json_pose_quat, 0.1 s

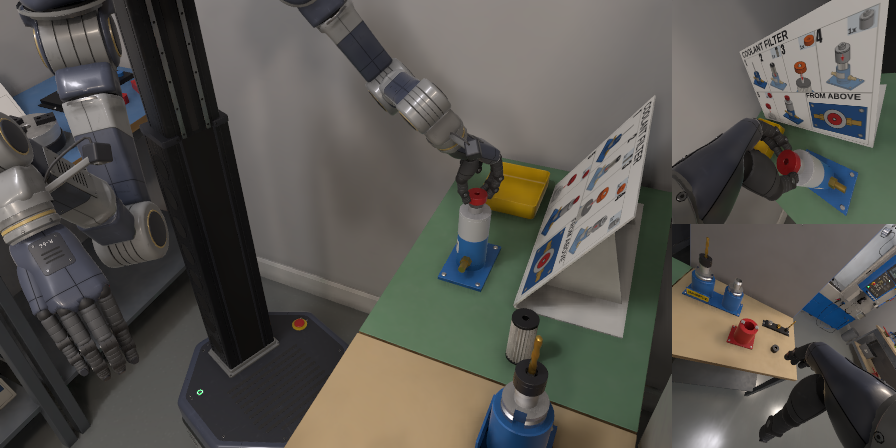R 443 -393 329, 0 0 -100, 100 0 0, 96, tips 15 -12 123, 21 106 124, 4 106 125, -13 107 122, -28 104 102. L 466 287 181, 0 0 -100, -26 -96 0, 30, tips 16 -24 124, 24 -69 125, 6 -69 125, -10 -43 56, -22 -42 51. Base. Camera 992 -455 838, -62 47 -63, 65 76 -7
{"right": {"position": [0.443, -0.393, 0.329], "rotation": [0.001, -0.707, -0.707, 0.000], "gripper": 0.096, "thumb": [0.015, -0.012, 0.123], "index": [0.021, 0.106, 0.124], "middle": [0.004, 0.106, 0.125], "ring": [-0.013, 0.107, 0.122], "little": [-0.028, 0.104, 0.102]}, "left": {"position": [0.466, 0.287, 0.181], "rotation": [0.001, 0.991, -0.133, 0.001], "gripper": 0.030, "thumb": [0.016, -0.024, 0.124], "index": [0.024, -0.069, 0.125], "middle": [0.006, -0.069, 0.125], "ring": [-0.010, -0.043, 0.056], "little": [-0.022, -0.042, 0.051]}, "base": [0.000, 0.000, 0.000]}

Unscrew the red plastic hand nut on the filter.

{"right": {"position": [0.443, -0.393, 0.330], "rotation": [0.002, -0.707, -0.707, 0.000]}, "left": {"position": [0.465, 0.288, 0.180], "rotation": [0.001, 0.980, -0.200, 0.001], "gripper": 0.016, "thumb": [0.016, -0.026, 0.124], "index": [0.024, -0.068, 0.125], "middle": [0.006, -0.068, 0.124], "ring": [-0.010, -0.042, 0.056], "little": [-0.021, -0.041, 0.051]}}
